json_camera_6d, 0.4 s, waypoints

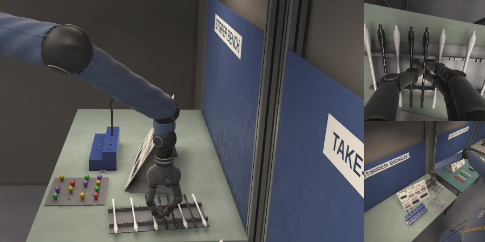R -64 304 1592, -3 94 34, -98 3 -18, 2, tips 0 -13 177, 15 11 179, -15 11 179. Base. Camera 866, 3 -94 -34
{"arm": {"position": [-0.064, 0.304, 1.592], "rotation": [0.179, 0.336, -0.925, -0.983, 0.029, -0.180], "gripper": 0.002, "thumb": [0.000, -0.013, 0.177], "index": [0.015, 0.011, 0.179], "middle": [-0.015, 0.011, 0.179]}, "base": [0.000, 0.000, 0.000]}

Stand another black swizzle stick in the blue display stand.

{"arm": {"position": [-0.064, 0.283, 1.585], "rotation": [0.153, 0.347, -0.925, -0.988, 0.023, -0.155], "gripper": 0.000, "thumb": [0.000, 0.004, 0.169], "index": [0.015, -0.002, 0.173], "middle": [-0.015, -0.003, 0.173]}, "base": [0.000, 0.000, 0.000]}
